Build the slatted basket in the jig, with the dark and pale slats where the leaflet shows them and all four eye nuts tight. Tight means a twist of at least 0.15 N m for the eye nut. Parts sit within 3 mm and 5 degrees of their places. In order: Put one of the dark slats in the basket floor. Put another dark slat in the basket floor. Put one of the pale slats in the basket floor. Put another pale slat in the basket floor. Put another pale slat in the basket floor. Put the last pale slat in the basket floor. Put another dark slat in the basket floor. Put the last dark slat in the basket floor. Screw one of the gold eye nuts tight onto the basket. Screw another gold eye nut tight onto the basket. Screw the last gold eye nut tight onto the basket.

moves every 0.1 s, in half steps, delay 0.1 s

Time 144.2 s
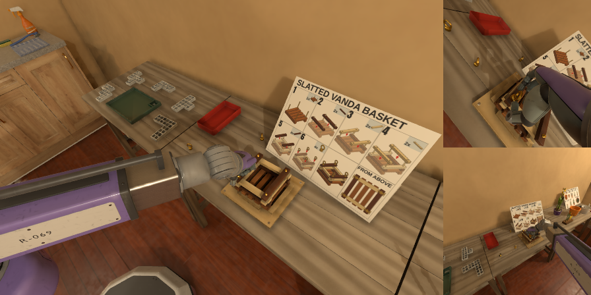C547 R494651359501600499523501597010t517527604i518567605m506536587r492531578l482532570e468596322

R500498503503378502500t500498500i500495500
R500498503500380503500i500495499
R498498503500386503500i501495499
R498498503500398503500i501495499
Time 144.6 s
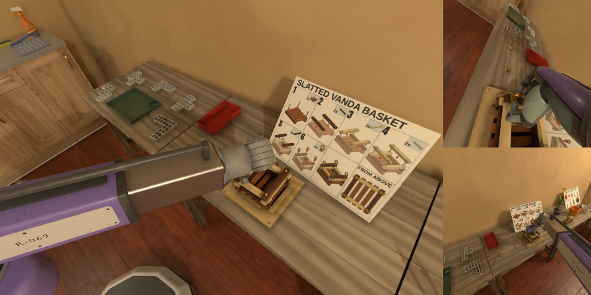C547 R494651360501600500441501581008t517525604i518562604m506536587r492531578l482532570e489596330

R499498502500428503500t500502499i500498499m501500500
R499498502500468503500t501509497i501494496m501499497r500499497l501500498
R498498499t500503500i500499500m501500500r499500500l500500501
Rt500504501
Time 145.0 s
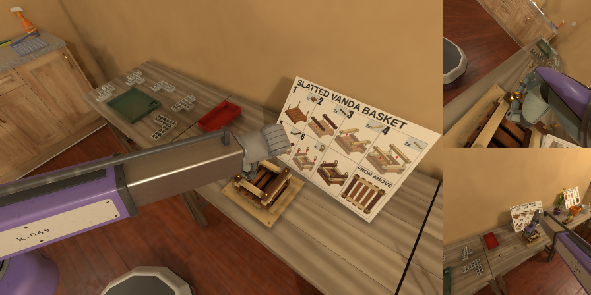C547 R493651360500600501418499558000t518531602i519556602m507536585r492531577l482532569e496597337

Rt500503502m499500501
Rt500504501
R500498500500514500500t500505500
R501500498498548499500t500504499i500498499
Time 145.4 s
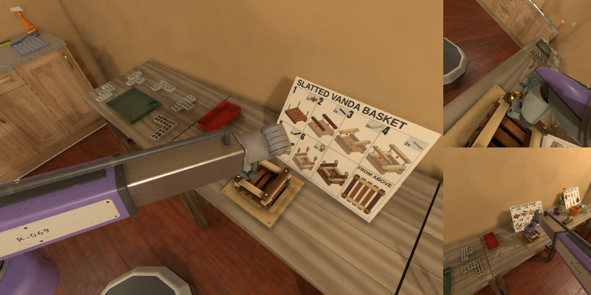C547 R494651360500600501419499559000t518534604i519558604m506536587r491531578l482532571e496597337

R500500497500580500500t501508496i502492496m500499497r501499496l501500498
R498498496500602500500t500501500i500500501m501500500r500500499l501500500
R499496494500616500500i499502501m500501501
R497498493501620498500t500501500i499504501m500501502
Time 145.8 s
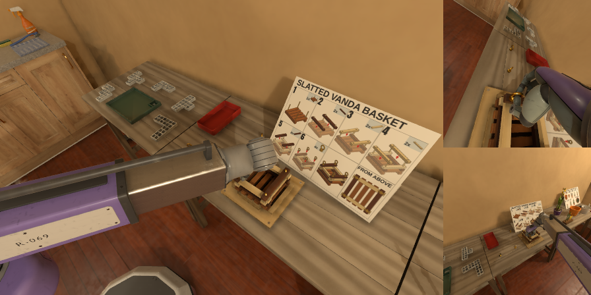C547 R494651360499600499478501598000t517538603i520556604m506536586r491531578l482532570e481596325

R497500493501622498500i499502500
R499500494500620497500t501500501
R498498496500618497500
R497498498500606497500t502499503
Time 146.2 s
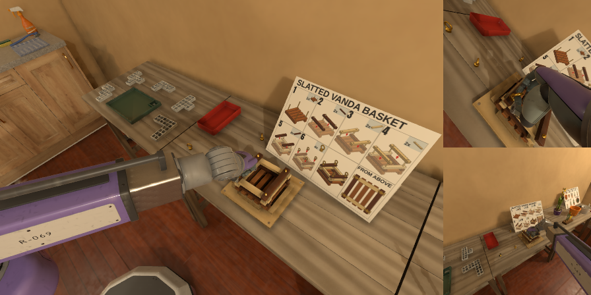C547 R494651358498600499561501579000t517539603i519558604m506536587r491531578l482532570e459595324

R497498498500600497500
R496498499500596497500t502498502
R496500502498596496500t502498502
R496502502497598498500
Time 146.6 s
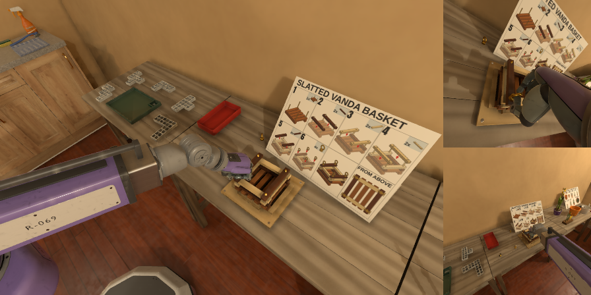C547 R493651358498600501596501528000t517539604i519559604m506536587r491531578l482532570e449595331

R496502502498608499500i500499500
R496500502498616499500t502498502
R498502503497620498500
R498502503496616499500t502497502i500499500
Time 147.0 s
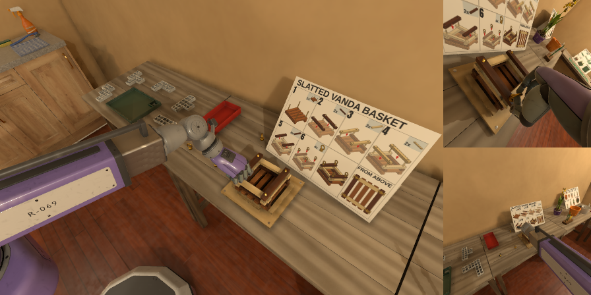C547 R492651358500600502580501440000t517539604i519558604m506536587r491531578l482532570e450595354

R498502506497604500500
R499502504496568502500t502494504i499502501
R500502503496496502500t502490503i499507501
R503502500499432502500t501485503i498511501
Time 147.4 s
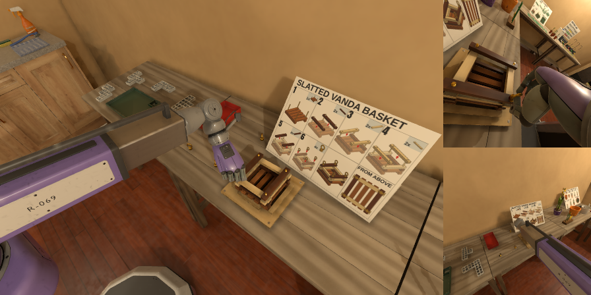C547 R492651359500600501544500410000t517538604i519559605m506536587r491531578l482532570e458596365

R503502500500396500500t502481502i498512500
R504500498500384500500t499490499i499508500
R501498498500380500500t499498498
R501498498501382498500
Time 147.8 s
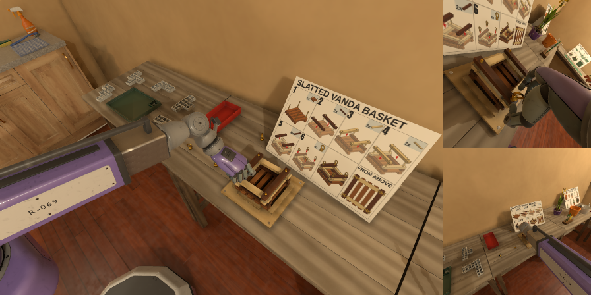C547 R493651359498600500593501464018t518520605i517572605m506536587r491531578l482532570e449596352

R501498498502392497500t499502499
R501498498502400497500
R503498500503404500500
R504498498503406500500
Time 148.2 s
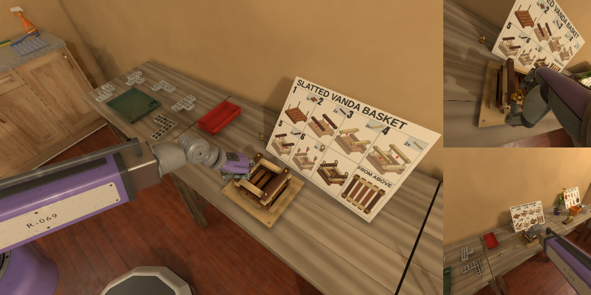C547 R493652359499600499588501547017t517523604i517572605m506536587r491531578l482532570e450595330

R503498500503402500500t500502500i500498500
R503498502503394500500t501505500i501495500
R505498504503384500500
R503498502504380501500t500504500i500495500
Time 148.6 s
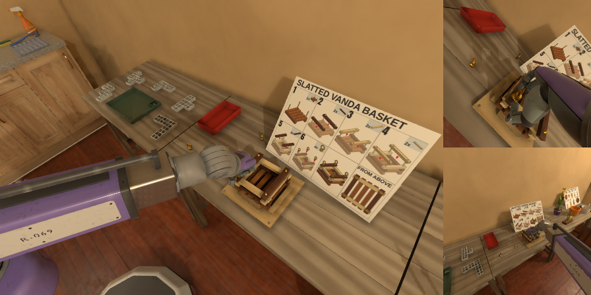C547 R494651359500600498541501591012t517526604i518569605m506536587r491531578l482532570e460596323

R500498503503380502500i500495500
R499498504502378501500t500502500i501495499
R500500503500382503500t500502500i501495499
R499500502500392503500t500503500i501495499
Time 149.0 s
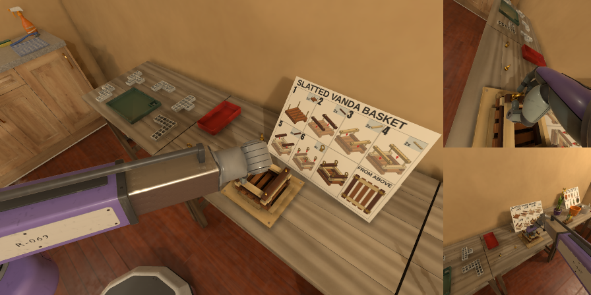C547 R494652360501600500447500585005t517529604i519563605m506536587r491531578l482532570e488597329

R499498502500414503500t500503500i500495499
R497498500499450502500t500504500
Rt500504500
Rt500504500
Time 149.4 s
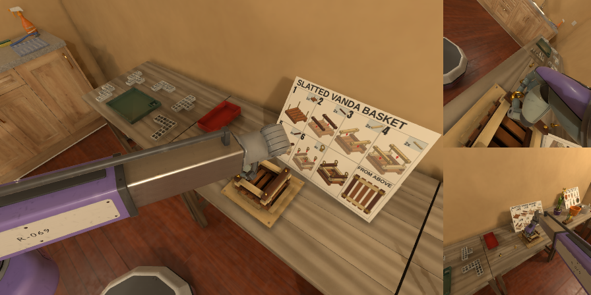C547 R494651360500600500418500558000t517533604i519558604m506536586r491531578l482532570e495597337

Rt500504500
R498498499500512500500t500500499i500499499
R501498498500544500500t501503497i501495497m500499498r500499498l501500499
R502498497500578500500t501506496i502492496m500498496r500499496l501499497
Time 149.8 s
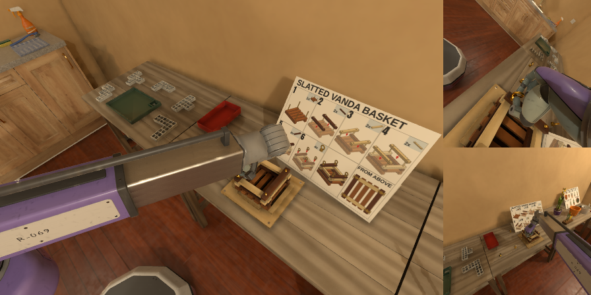C547 R494651360500600500427500568000t517537603i519557603m506536586r491531578l482532570e494597334

R501498496500602500500t501508496i501492496m500498496l502499496
R499498494501614498500t500500502i499503502m500501502r500500501l500501502
R499498494501622498500t500498502l500501502
R497500493501620498500r500501502
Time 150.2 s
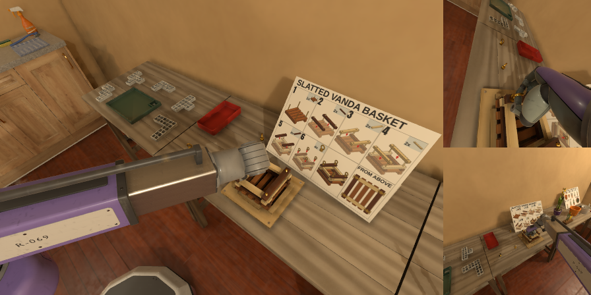C547 R494651359499600499498501600000t517540602i520554602m506536585r491531577l482532569e476596323

R496502495501620498500t501497502l500501502
R496502495500616497500t501497503i499504503
R497502498500606497500i499505503
R496502499500596497500t502497503
